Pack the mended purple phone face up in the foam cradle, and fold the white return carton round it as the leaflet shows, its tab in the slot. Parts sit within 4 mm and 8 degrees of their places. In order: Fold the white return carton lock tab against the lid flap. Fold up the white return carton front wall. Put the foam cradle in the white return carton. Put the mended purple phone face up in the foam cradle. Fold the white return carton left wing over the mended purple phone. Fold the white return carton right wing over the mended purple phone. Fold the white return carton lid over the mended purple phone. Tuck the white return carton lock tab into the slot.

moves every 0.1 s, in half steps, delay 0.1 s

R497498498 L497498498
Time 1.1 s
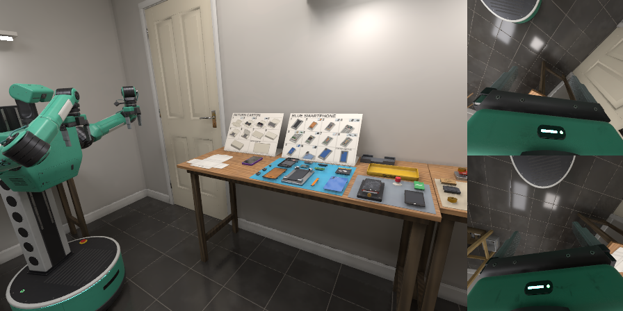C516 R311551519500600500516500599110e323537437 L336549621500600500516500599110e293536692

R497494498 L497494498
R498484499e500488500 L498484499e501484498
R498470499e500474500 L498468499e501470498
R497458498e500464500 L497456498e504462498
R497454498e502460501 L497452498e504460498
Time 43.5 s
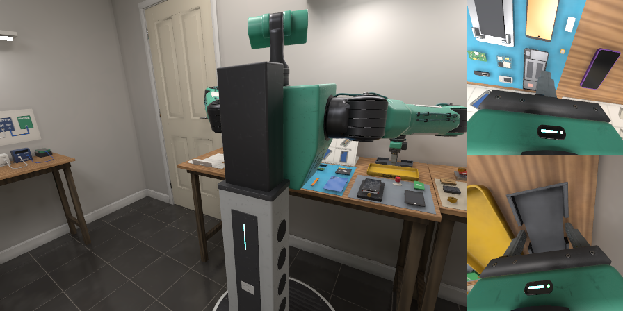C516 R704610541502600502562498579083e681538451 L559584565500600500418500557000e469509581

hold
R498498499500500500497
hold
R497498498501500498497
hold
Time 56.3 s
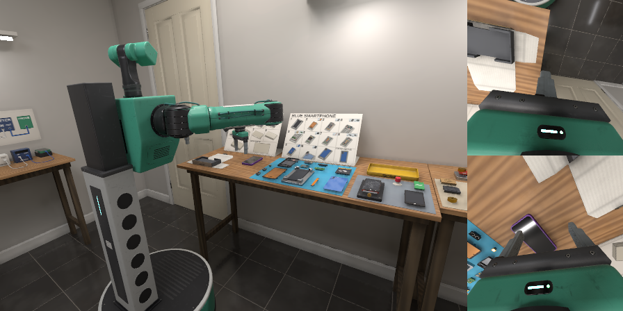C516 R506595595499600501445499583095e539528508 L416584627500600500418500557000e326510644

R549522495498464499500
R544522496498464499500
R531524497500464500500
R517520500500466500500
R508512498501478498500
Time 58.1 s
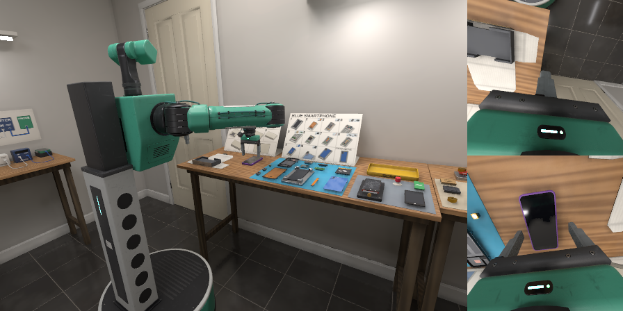C516 R520602594500600501415500553095e540531504 L416584627500600500418500557000e326509644

R504528498500502500508
R499530497
R497524498500500500497
R497518498
R498512499500500500497
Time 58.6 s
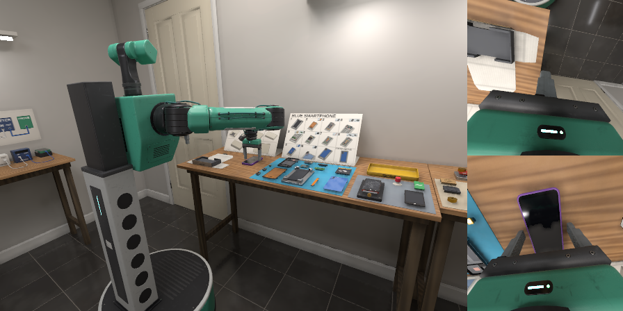C516 R521609594500600500417500556089e540534505 L416584627500600500418500557000e326509644

R498506499
R497502498
hold
hold
R498498499500500500497
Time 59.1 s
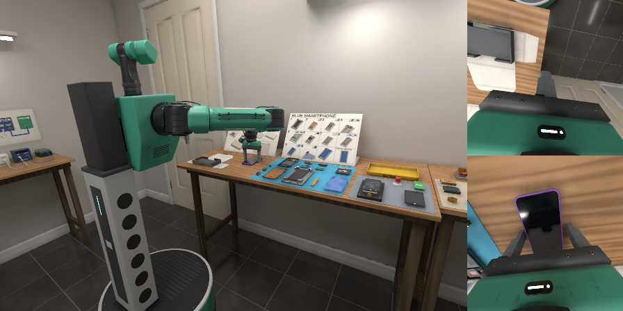C516 R521611594500600500417500556086e540535505 L416584627500600500418500557000e326509644

R498498499500500500496
R498498499500500500497
hold
R498498499500500500497
hold
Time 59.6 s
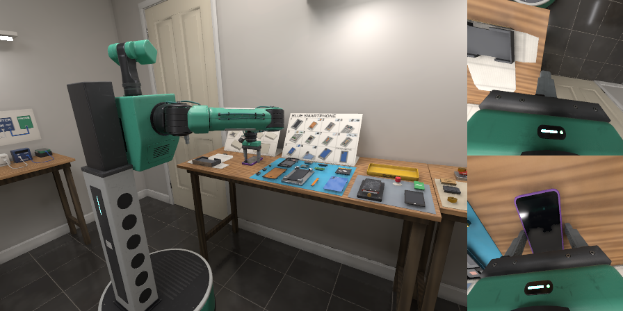C516 R521611594500600499417500556080e540535505 L416584627500600500418500557000e326509644

R499498497501500498497
hold
R498498499500500500497
R500498500
hold
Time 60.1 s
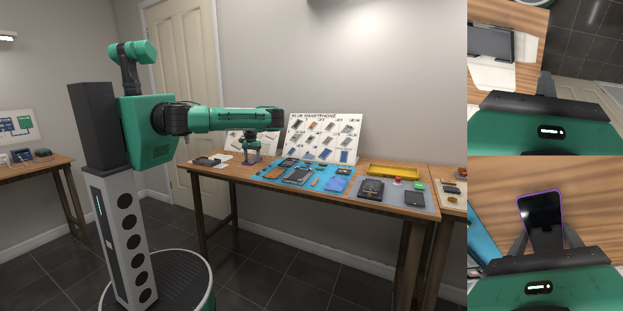C516 R521611594500600500417500556074e540535505 L416584627500600500418500557000e326509644

R498498499500500500496
R498498499500500500508
hold
hold
hold
R499498497
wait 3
R497484498
R492470497500502500500
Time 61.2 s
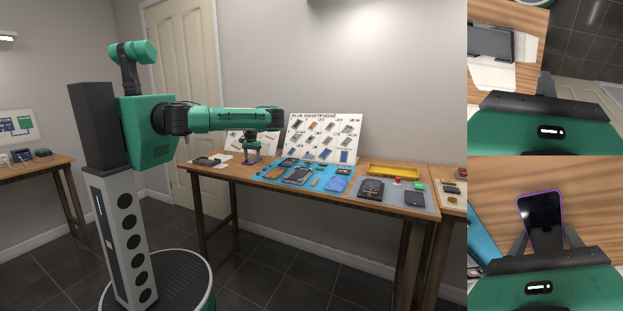C516 R521611594500600500417500556074e540535505 L416584627500600500418500557000e326509644

R481460499500514500500
R470458502500526500500
R460462502500532500500
R455464503500534500500
R448470501500534500500
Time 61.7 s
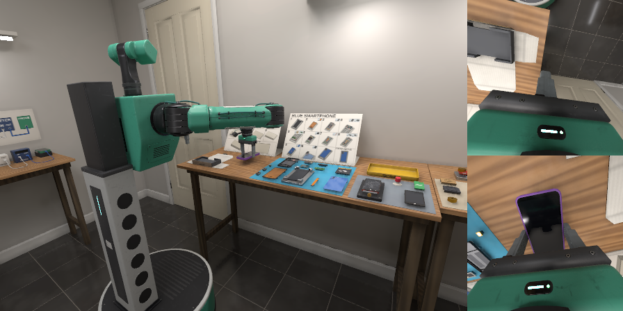C516 R514602594500600500430500571074e540531506 L416584627500600500418500557000e326509644

R444478501500536500500
R441482501500536500500
R442484500500534500500
R444486501502534501500
R443488503502534501500
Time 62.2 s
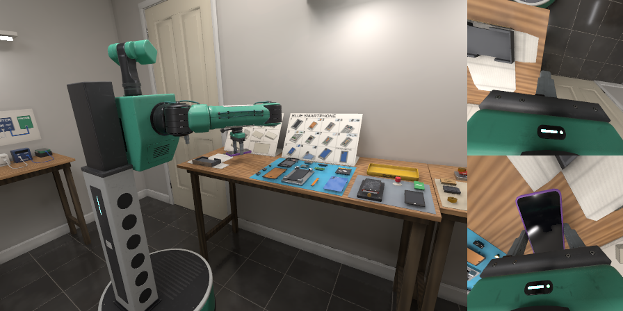C516 R499597595500600500457501590074e538530511 L415584627500600500418500557000e326509644

R444490501500536500500
R442492500500536500500
R442494500500534500500
R444494501500534500500
R444494501500534500500e483500532
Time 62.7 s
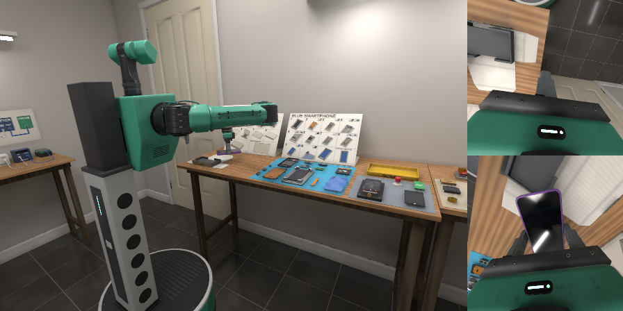C516 R482595596500600500493500600074e534530520 L415584627500600500418500557000e326509644

R442494500502534501500e483498532
R441496499502536501500
R441498499500536500500
R441496501500534500500
R442500500500534500500
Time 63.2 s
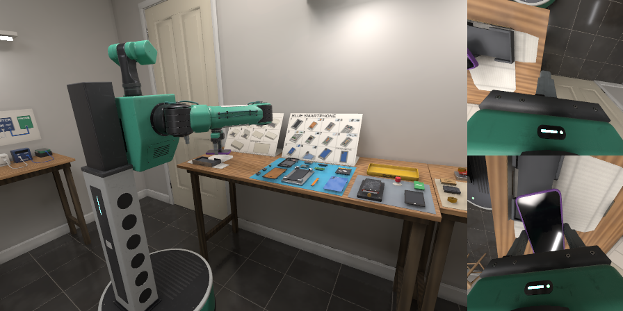C516 R467595596500600500523500597074e530530527 L415584627500600500418500557000e326509644

R442500500500536500500
R444504501500536500500
R448510499502532501500
R455514499502528501500
R467520499500518500500
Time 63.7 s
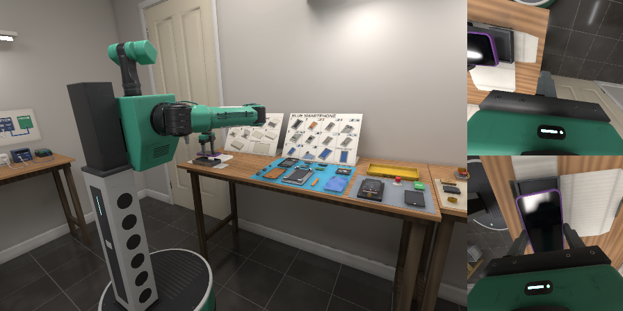C516 R452597597500600500553500585074e524533536 L415584627500600500418500557000e326509644

R478522500
R491512499
hold
hold
hold
hold
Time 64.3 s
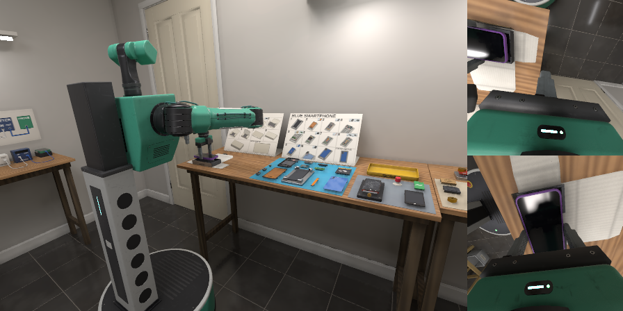C516 R448600597500600500557500582074e521536540 L415584627500600500418500557000e326509644

R502498497
hold
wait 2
R501500498
R503504499
R503508499500502500500
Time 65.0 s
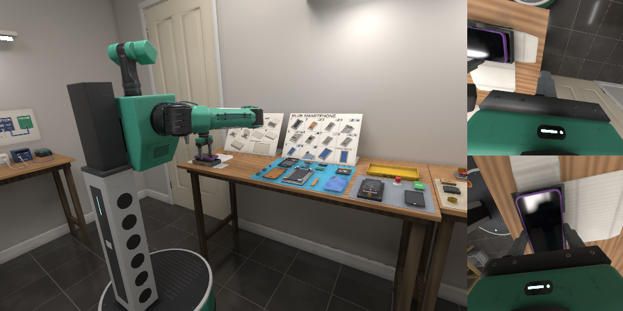C516 R449601597500600500557500582074e521536539 L415584627500600500418500557000e326509644

R503510499
R503508499
R501508498
R499508497
R498508496
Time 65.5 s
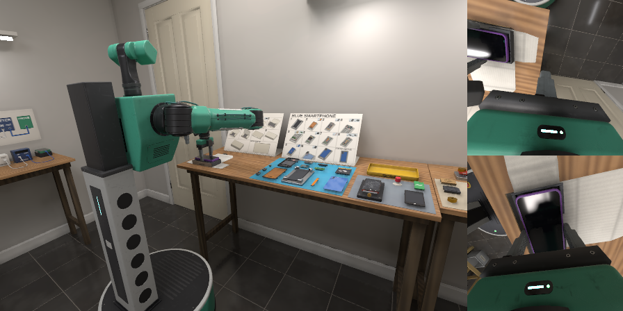C516 R449604598500600500558500582074e521538539 L415584627500600500418500557000e326509644

R499508497
R501508498
R501510498
R501506498
hold
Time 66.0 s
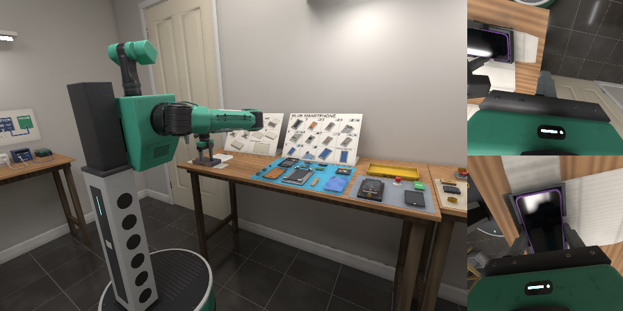C516 R449607598500600500558500582074e521539539 L415584627500600500418500557000e326509644

hold
R499498497500500500514
R498500499500500500504
hold
R498492499
R499484497
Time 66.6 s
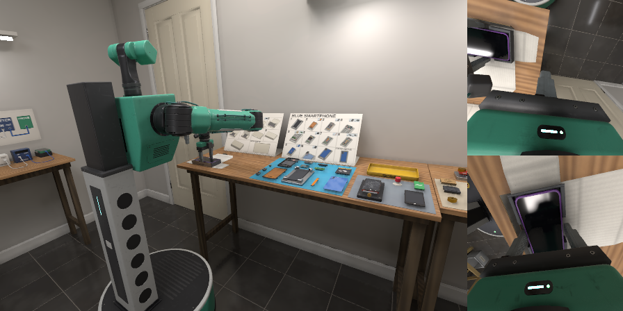C516 R449607598500600500558500582078e520540539 L415584627500600500418500557000e326509644

R499472497
R502466497500498500500
R511466491500484500500
R519468486500470500460
R530472484500464500460
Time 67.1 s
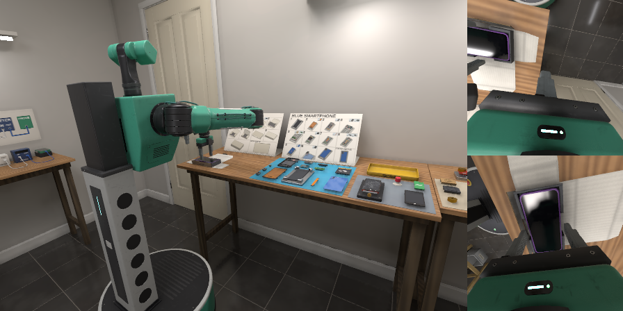C516 R450601597500600500553500585078e522536539 L415584627500600500418500557000e326509644

R534478482500462500460
R536484478500462500460
R536488478500462500500
R537492477500462500500e522486467
R538496475500462500500
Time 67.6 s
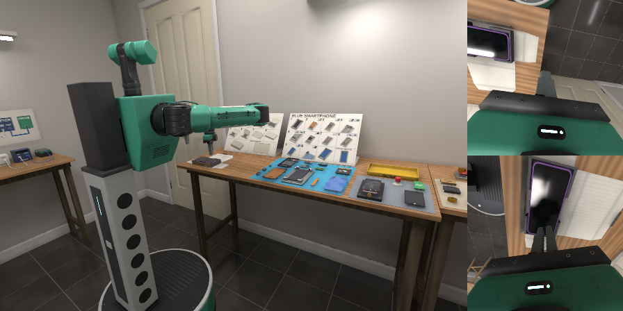C516 R459595593500600500521500598000e528532531 L415584627500600500418500557000e326509644

R540498476500462500500
R539502478500464500500
R539502481500464500500
R538504482500464500500 L499500497
R538506480500462500500 L498512492
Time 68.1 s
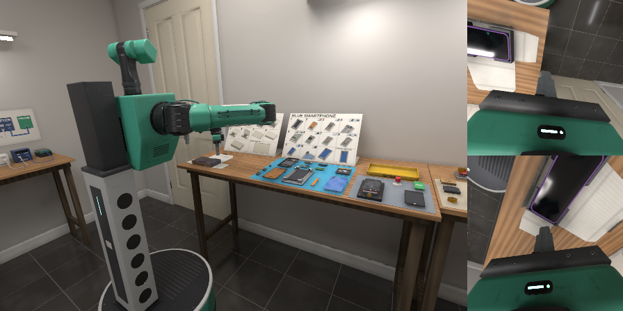C516 R470596587500600500485500599000e534530520 L415584627500600500418500557000e326509644

R538506480500462500500 L496526488
R538508480500462500500 L494536484
R535512480500464500500 L493542481
R534516482498464499500 L493546478
R533520483498464499500 L494548477
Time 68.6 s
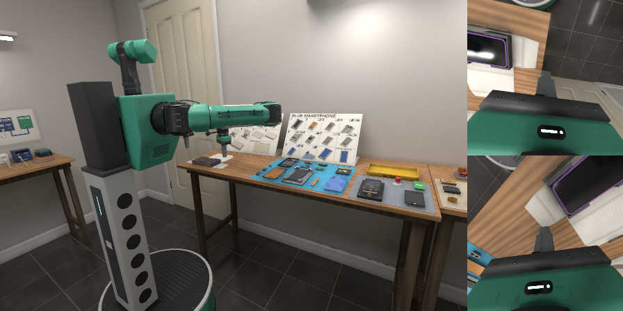C516 R481599582500600500448500586000e539530509 L414593623500600500418500557000e328514645

R524524485500462500500 L497548479
R515526488500462500500 L499544480
R508524491500464500500 L497536483
R504520493500466500500 L496526488e509512501
R501510496501478498500e500498500 L497512493e508502498
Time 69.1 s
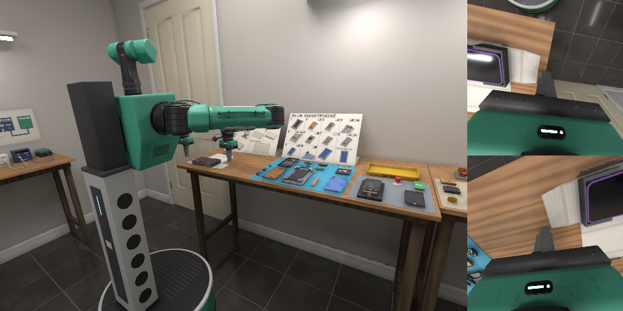C516 R486605579500600499424500565000e540532505 L414604619500600500418500557000e330519646

L499502497500498500500
R498496499500500500500
hold
R498502499 L499500497
R497512498 L498514496500502500500
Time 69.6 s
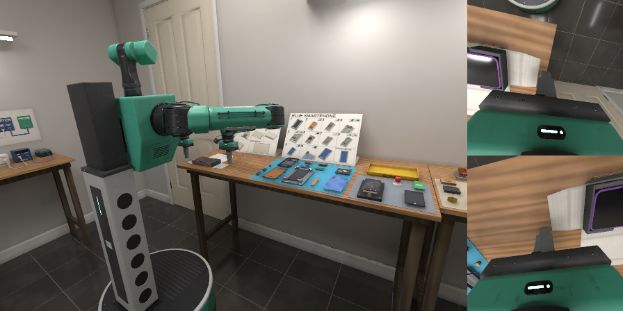C516 R486606578500600500418500557000e540532505 L414606618500600500418500557000e331519646

R492524497 L498528496
R494524498 L499526497
R497516501 L501516498
R496508499 L502506497
R493504500 L503502495
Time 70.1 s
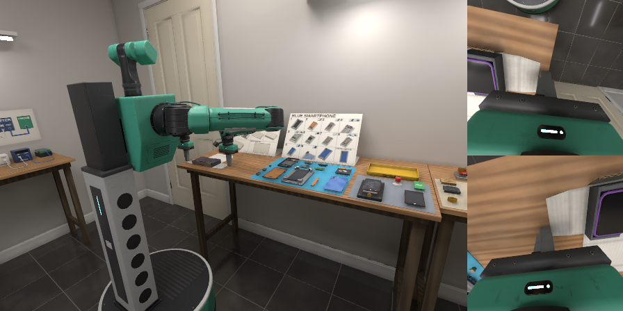C516 R485611579500600499418500557000e539535506 L414611618500600500418500557000e332523646

R491504503 L506502494
R487504506 L507502493
R488502507 L505500496
L504498498
R491496503 L506494499
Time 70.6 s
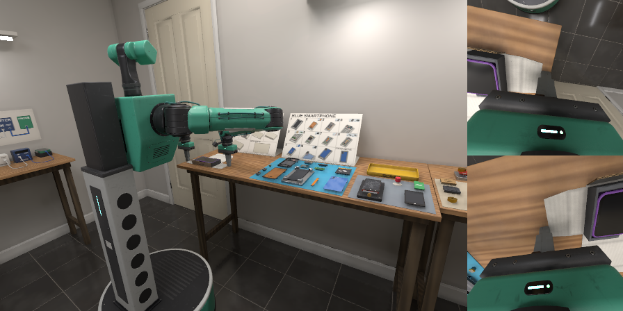C516 R485611579501600499418501558000e539535508 L415611617499600500418499557000e334523647

R491490503 L506490499
R489482502 L505484496
R489478502 L506478492
R489476502 L507476490
R491478503 L508476491
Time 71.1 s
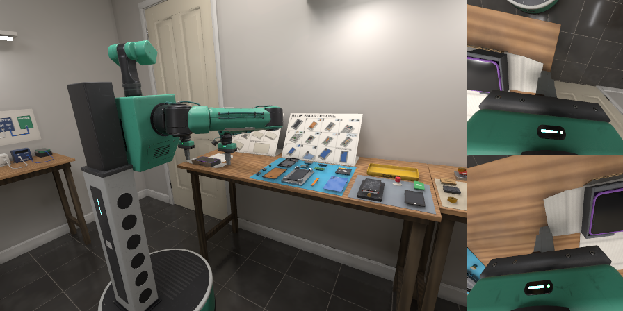C516 R484609580501600499418501558000e539534508 L415609617499600500418499557000e333521647

R489480505 L508480491
R488484507 L511482491
R489490505
hold
hold
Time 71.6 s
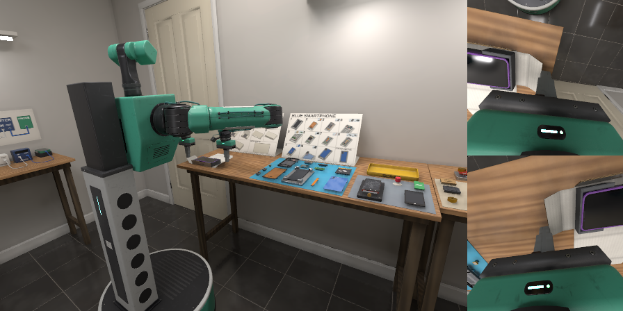C516 R483605581501600499418501557000e539532509 L417604616499600500418499557000e334520646

hold
hold
hold
R508502491494500506500 L493490503e491492499
R517508485488500511500 L492484504499500497500e487488498
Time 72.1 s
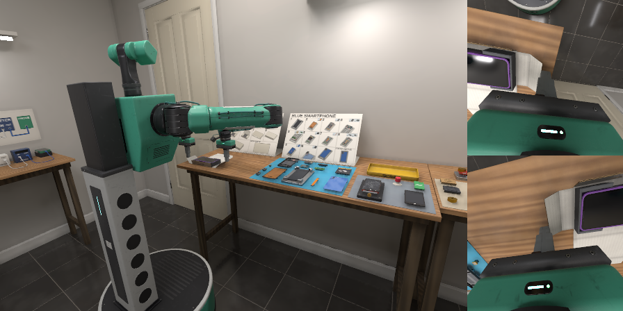C516 R483605581500600499418501557000e539532509 L416604616499600500418500557000e334520646

R515512488484500513500 L518482491497500493500e507494500
R507516493480500515500 L548488475494500491500e537504503
R502520497477500516500 L562502469494500491500e550514505
R500518500478500514500 L557516473494500491500e552518501
R496514499483500510500 L537530481e538524501
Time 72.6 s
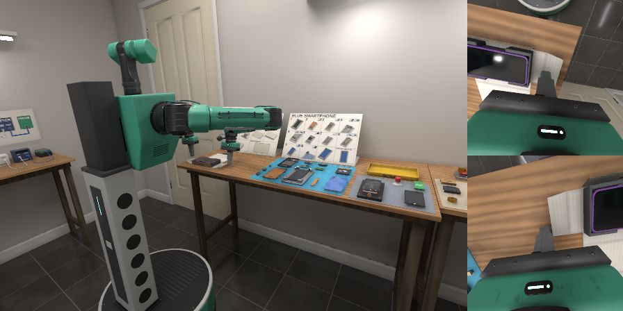C516 R486609579486597481418500557000e538534510 L426603612506600496418507557000e339519647

R493508500491500506500 L518536491
R494500501496500502500 L509528494
R494500501 L507520493
R494500501 L503518495
R493498503 L499516497
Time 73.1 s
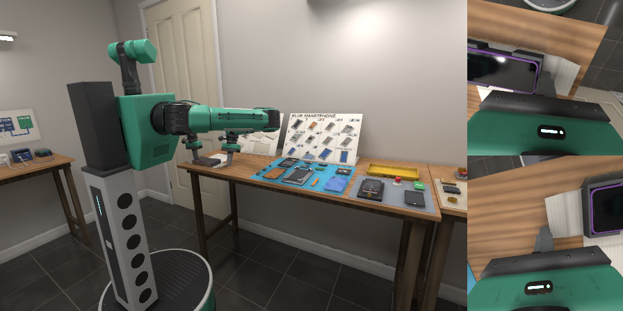C516 R484611579482595474418500557000e537537513 L431610609507600495418509557000e346524647

R492492504 L497512498
R489484505
R486476507
R479472513
R471484519
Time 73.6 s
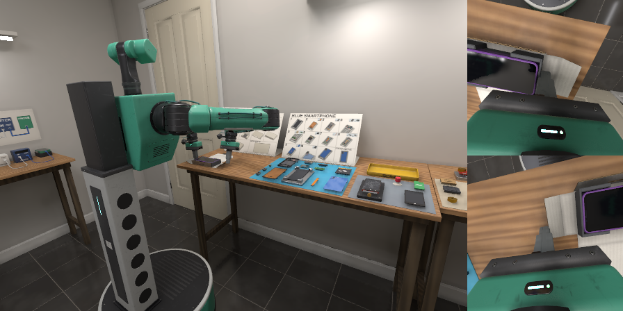C516 R483607580482595474418500557000e536535514 L431611609507600495418509557000e346525647

R463500523
R469510518
R483508510
R490496508
R489486509
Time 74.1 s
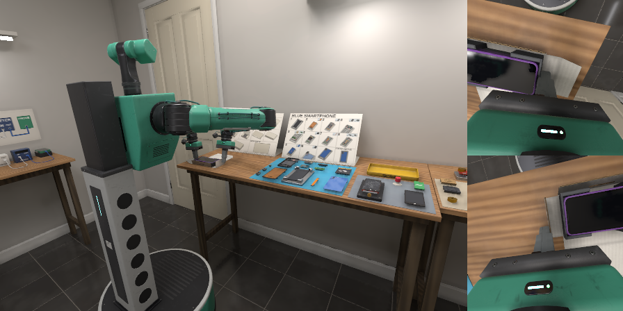C516 R476607585482595474418500557000e533536521 L431611609508600495418509557000e346525647

R485482512
R481482514
R478484519
R476488522
R474496521
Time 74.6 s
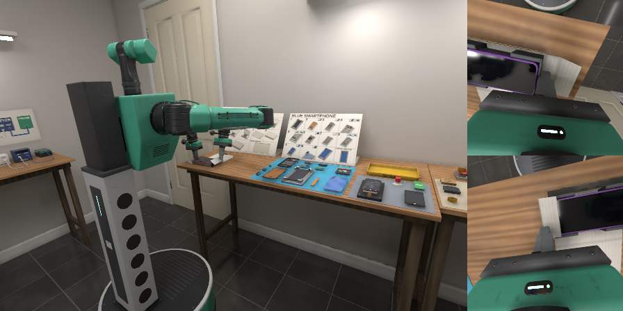C516 R472603588482595474418500557000e531535525 L431611609508600495418509557000e346525647

R474502517
R482506509
R491508503
R498510499
R499510497
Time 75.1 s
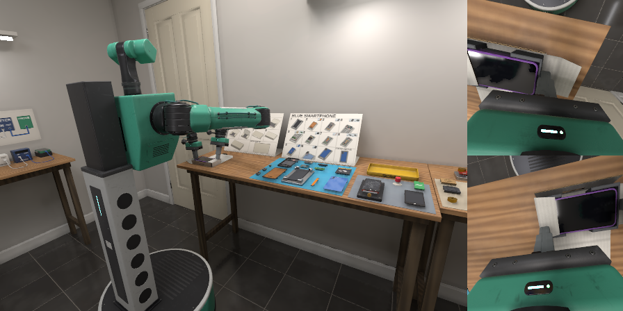C516 R467603592482595475418500557000e528536530 L431611609508600495418509557000e346525647

hold
hold
L493486500512500496500
L483462503527500492500
L467450514532500488500e469458499
Re499502502 L448456523532498488500
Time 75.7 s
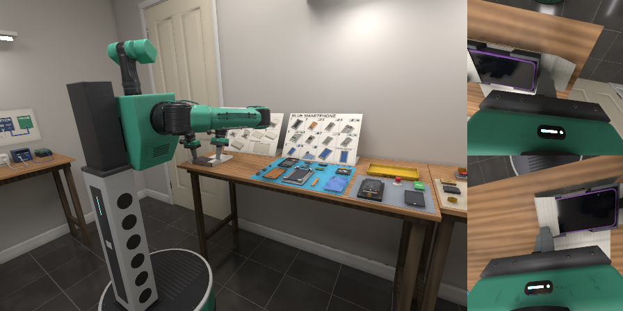C516 R467603592482595475418500557000e528536530 L427605611513599511419504558000e343520647

L439476529532498488500
L441498530532498485500
L454520522531498482500
L469534510532500481500
L490536501529500481500
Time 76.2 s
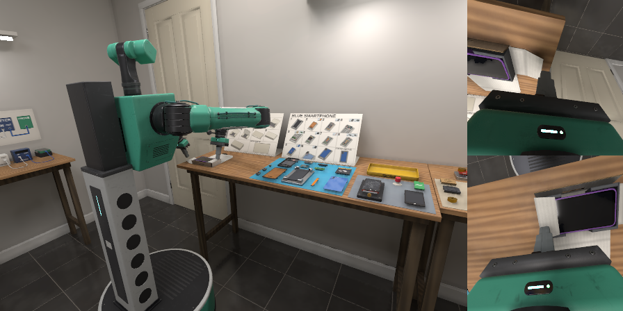C516 R467603592482595475418500557000e528535530 L414605617526589537418500557000e330520646

L503528495524500482500
L507516493515500488500e521526502
L507502493e518504502
L506492494
L506484494
